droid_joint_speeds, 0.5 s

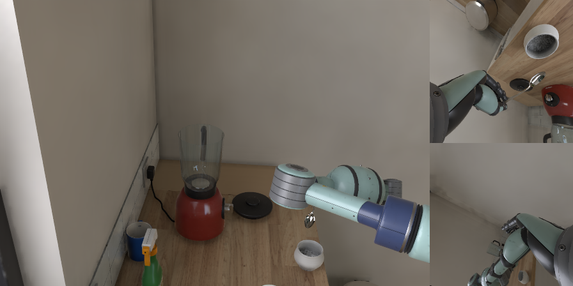R joints 42 24 0 129 -91 71 -89, 421 -81 1398, -30 95 8, 95 31 -8, 96, tips 15 -12 123, 21 106 124, 4 106 125, -13 107 122. L joints 96 67 -114 139 23 -101 -25, 467 403 1119, 46 89 -2, -50 27 82, 0, tips 15 -41 124, 24 -53 125, 6 -53 125, -10 -43 56. Torso joints 508. Camera -649 676 1876, 88 4 -48, 7 -100 3

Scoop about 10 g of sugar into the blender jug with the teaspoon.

[0.00, 0.00, 0.00, 0.00, 0.00, 0.00, 0.00, 0.00, 0.000, 0.000, 0.000, 0.000, 0.000, 0.000, 0.000, 0.000, 0.000, 0.000, 0.000, 0.000, -0.21, 0.07, 0.05, 0.13, -0.37, -0.15, 0.71, 1.00, 0.000, 0.000, 0.000, 0.000, 0.000, 0.000, 0.000, 0.000, 0.000, 0.000, 0.000, 0.000, 0.000]
